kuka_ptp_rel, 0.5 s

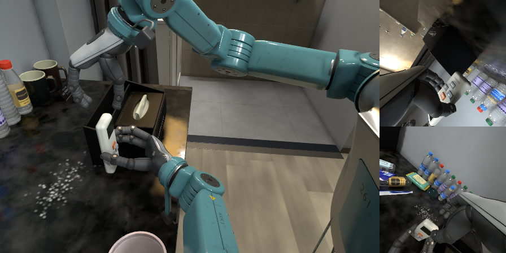R joints 104 21 -52 81 51 -100 44, 672 -136 256, 0 3 -100, 100 0 0, 44, tips 15 18 125, 21 76 125, 4 76 125. L joints 99 1 -111 84 -31 -56 26, 666 -138 145, 99 1 15, -1 100 1, 43, tips 17 -16 125, 21 -74 125, 4 -74 125. Torso joints 144. Camera 491 264 514, 2 -80 -60, -100 -6 4

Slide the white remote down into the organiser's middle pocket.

R: PTP_REL {A1 -1.73, A2 0.51, A3 -0.28, A4 1.41, A5 -0.70, A6 0.80, A7 0.69}
R: GRIP(32.8)
R: SET_thumb({thumb_x -0.2, thumb_y 6.1, thumb_z -0.5})
R: SET_index({index_x -0.4, index_y -4.1, index_z -0.1})
R: SET_middle({middle_x 0.0, middle_y -1.0, middle_z 0.0})
L: GRIP(28.6)
